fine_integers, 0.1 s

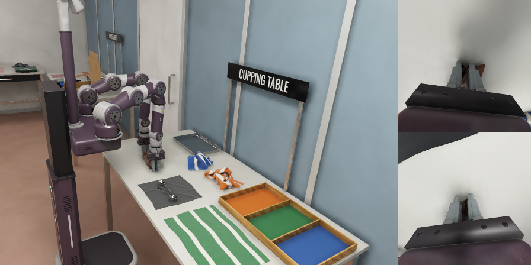R 358 -87 13, -1 0 -100, -99 15 1, 18. L 390 149 13, 1 -1 -100, 99 -11 1, 18. Base. Camera -324 -1560 885, 52 78 -36, 84 -53 6
35797,-8703,1291,20482,-23774,-67,1824,39026,14866,1304,23327,20857,96,1758,0,0,0

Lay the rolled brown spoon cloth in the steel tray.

35773,-8692,1215,20521,-23820,6,924,39008,14877,1219,23331,20860,79,858,5,1,0
